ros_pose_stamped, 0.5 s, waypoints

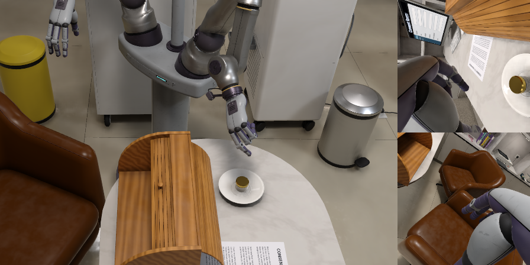R 471 -20 298, 0 0 -100, 86 51 0, 106, tips 16 -12 136, 28 115 137, 6 116 138, -18 116 134. L 293 638 178, -30 60 -74, -87 -50 -5, 34, tips 17 -12 137, 26 -90 138, 6 -36 98, -11 -31 88. Camera 1242 1202 1228, -56 -46 -68, -68 73 6
right_pose: {position: {x: 0.4709, y: -0.0204, z: 0.2985}, orientation: {x: -0.493, y: -0.870, z: -0.002, w: 0.001}}
right_gripper: {position: 0.1056}
right_thumb: {thumb_x: 0.0164, thumb_y: -0.0122, thumb_z: 0.1357}
right_index: {index_x: 0.0284, index_y: 0.1147, index_z: 0.1373}
right_middle: {middle_x: 0.0055, middle_y: 0.1158, middle_z: 0.1379}
right_ring: {ring_x: -0.0176, ring_y: 0.1158, ring_z: 0.1339}
left_pose: {position: {x: 0.2930, y: 0.6375, z: 0.1777}, orientation: {x: -0.812, y: 0.461, z: 0.297, w: 0.201}}
left_gripper: {position: 0.0344}
left_thumb: {thumb_x: 0.0168, thumb_y: -0.0121, thumb_z: 0.1367}
left_index: {index_x: 0.0260, index_y: -0.0899, index_z: 0.1383}
left_middle: {middle_x: 0.0055, middle_y: -0.0359, middle_z: 0.0984}
left_ring: {ring_x: -0.0109, ring_y: -0.0306, ring_z: 0.0877}

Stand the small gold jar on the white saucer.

right_pose: {position: {x: 0.4713, y: -0.0206, z: 0.2982}, orientation: {x: -0.493, y: -0.870, z: -0.002, w: 0.001}}
left_pose: {position: {x: 0.2908, y: 0.6368, z: 0.1827}, orientation: {x: -0.812, y: 0.460, z: 0.298, w: 0.200}}
left_gripper: {position: 0.0349}
left_thumb: {thumb_x: 0.0160, thumb_y: -0.0118, thumb_z: 0.1367}
left_index: {index_x: 0.0259, index_y: -0.0894, index_z: 0.1383}
left_middle: {middle_x: 0.0055, middle_y: -0.0360, middle_z: 0.0985}
left_ring: {ring_x: -0.0109, ring_y: -0.0304, ring_z: 0.0869}
